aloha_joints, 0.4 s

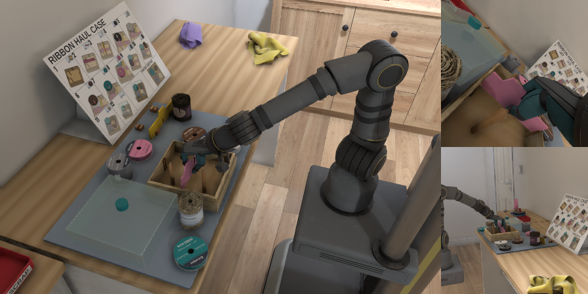R joints -63 -2 -33 121 -52 31 74, 467 159 57, 15 1 -99, 99 -9 15, 0, tips 12 33 104, 20 42 105, 4 44 105. Torso joints 386. Base. Camera 180 770 749, 24 -70 -67, -95 -32 0
[-1.097, -0.034, -0.577, 2.111, -0.912, 0.539, 1.290, 0.00, 0.012, 0.033, 0.104, 0.020, 0.042, 0.105, 0.004, 0.044, 0.105, 0.386, 0.000, 0.000, 0.000]

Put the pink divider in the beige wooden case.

[-1.095, 0.000, -0.572, 2.124, -0.956, 0.523, 1.342, 0.00, 0.017, 0.059, 0.090, 0.015, 0.027, 0.098, 0.004, 0.031, 0.098, 0.386, 0.000, 0.000, 0.000]
